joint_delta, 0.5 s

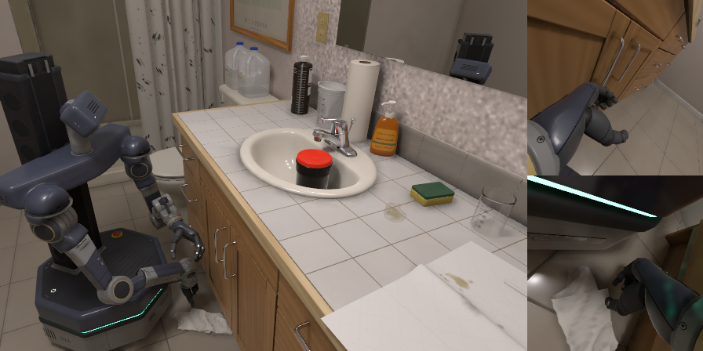R joints -14 34 -68 50 50 -58 -85, 340 103 52, 35 -14 -93, -69 64 -35, 15, tips 15 26 125, 15 68 126, 6 43 75, -10 40 66, -21 39 59. L joints 42 13 -78 129 0 -64 86, 426 -41 467, 28 -84 -47, -95 -32 0, 60, tips 15 -9 124, 21 -84 125, 4 -84 125, -12 -85 122, -27 -87 109. Torso joints 17. Camera 967 -859 1324, -27 83 -49, 94 33 3

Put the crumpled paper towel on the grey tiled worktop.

R451507518398525561449499t500502500i500498500m500500500r500500501l500500500 L501499500499501501499501t500500500i500501500m500500499r500500500l500500500
